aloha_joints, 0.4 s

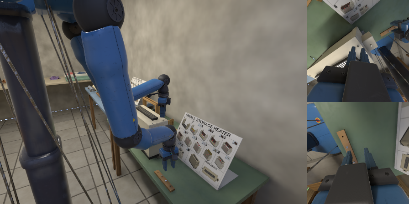R joints -24 5 68 0 -70 -59, 423 -62 78, 5 2 -100, 99 -11 5, 39. L joints -10 15 95 0 -110 -35, 513 140 296, 0 0 -100, -71 -70 0, 17. Torso joints 843. Base. Camera -31 -646 708, 49 81 -32, 86 -51 0
[-0.174, 0.262, 1.661, 0.001, -1.926, -0.615, 0.18, -0.424, 0.091, 1.188, -0.005, -1.223, -1.032, 0.41, 0.843, 0.000, 0.000, 0.000]

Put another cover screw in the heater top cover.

[-0.174, 0.263, 1.660, 0.001, -1.926, -0.615, 0.18, -0.502, 0.087, 1.104, 0.001, -1.188, -1.070, 0.41, 0.843, 0.000, 0.000, 0.000]
